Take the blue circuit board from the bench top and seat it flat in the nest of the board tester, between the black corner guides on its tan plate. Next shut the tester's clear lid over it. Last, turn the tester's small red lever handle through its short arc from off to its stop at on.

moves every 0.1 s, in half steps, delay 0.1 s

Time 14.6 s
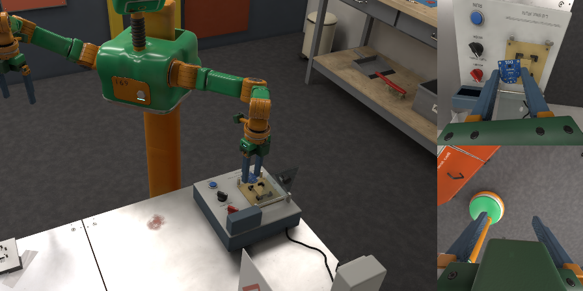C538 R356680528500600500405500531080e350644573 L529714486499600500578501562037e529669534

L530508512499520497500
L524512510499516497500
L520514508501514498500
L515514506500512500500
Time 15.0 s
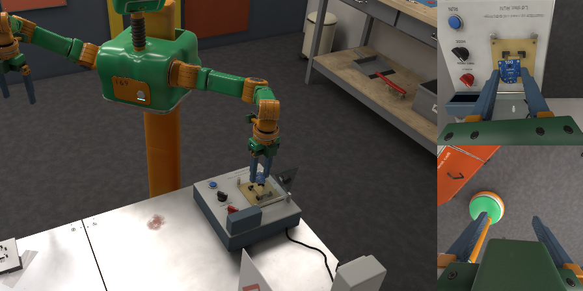C538 R356680528500600500405500531080e350644573 L535717488499600500586501551037e531671537

L508512506500508500500
L505510504501506498500
L501506503
L499504502498500499500
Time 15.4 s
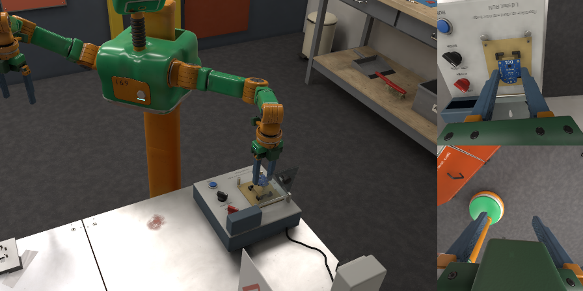C538 R356680528500600500405500531080e350644573 L537720489500600500589500545037e531671538

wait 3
L498498504
hold
L499502502
L499506502
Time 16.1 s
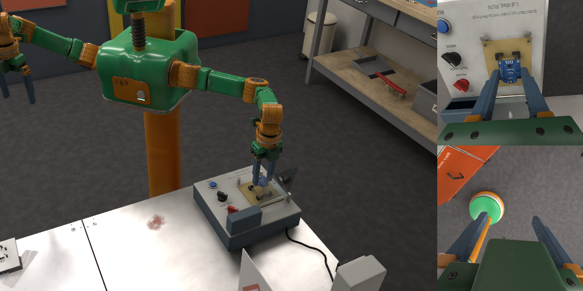C538 R356680528500600500405500531080e350644573 L537720489500600500589500545037e531672538

L500512500
L498514499
L497516501
L497516501500502500500
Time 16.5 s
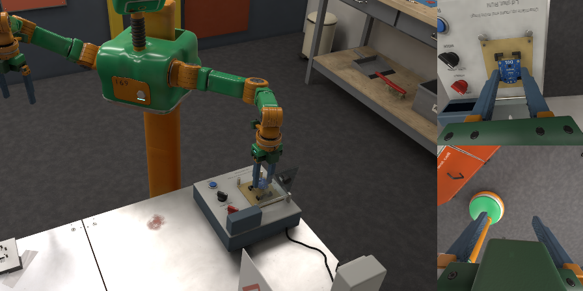C538 R356680528500600500405500531080e350644573 L537722488500600500589500545037e531672538

L497514501
L497512501
L497510501
L497506501
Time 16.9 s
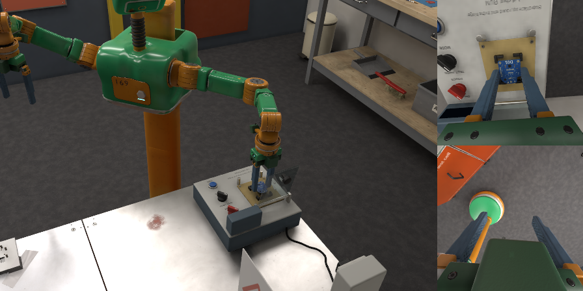C538 R356680528500600500405500531080e350644573 L537726488500600500590500544037e531672538

L499502502
hold
hold
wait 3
L496498500
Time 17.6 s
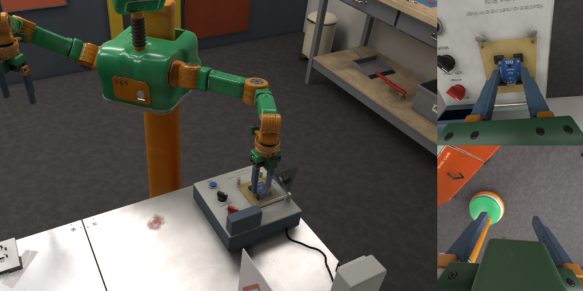C538 R356680528500600500405500531080e350644573 L537727488500600500590500545037e531672538

hold
hold
hold
L500500504
L501502503
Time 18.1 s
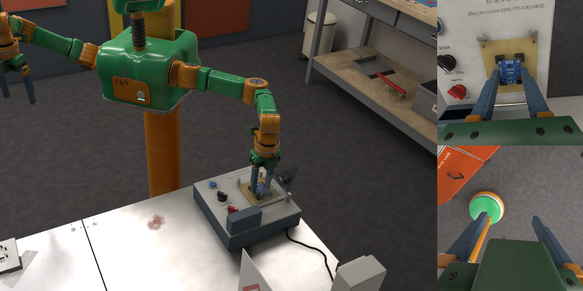C538 R356680528500600500405500531080e350644573 L536727488500600500590500545037e531672538

L501504503
L501504503
L499504502
L499504502
